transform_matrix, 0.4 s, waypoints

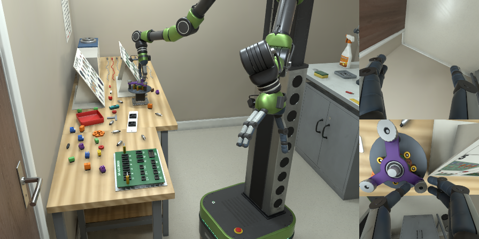R 396 -631 950, -1 -7 -100, -12 -99 7, 34, tips 0 -26 146, 12 25 147, -12 25 147. L 532 685 1182, 33 34 -88, -94 6 -33, 126, tips 0 75 145, 12 -74 147, -12 -74 147. Base. Camera 1102 1327 1654, -40 -81 -43, -90 44 1
right matrix: 0.992 -0.124 -0.011 0.396 -0.124 -0.990 -0.070 -0.631 -0.003 0.071 -0.997 0.950; gripper: 0.034; thumb: 0.000 -0.026 0.146; index: 0.012 0.025 0.147; middle: -0.012 0.025 0.147
left matrix: 0.059 -0.941 0.334 0.532 -0.937 0.063 0.345 0.685 -0.345 -0.333 -0.877 1.182; gripper: 0.126; thumb: 0.000 0.075 0.145; index: 0.012 -0.074 0.147; middle: -0.012 -0.074 0.147
base: 0.000 0.000 0.000

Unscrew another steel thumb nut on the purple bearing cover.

right matrix: 0.671 -0.740 -0.051 0.396 -0.742 -0.669 -0.044 -0.631 -0.002 0.067 -0.998 0.951; index: 0.012 0.026 0.146
left matrix: 0.059 -0.941 0.334 0.531 -0.937 0.063 0.344 0.686 -0.344 -0.333 -0.878 1.181
base: 0.000 0.000 -0.001
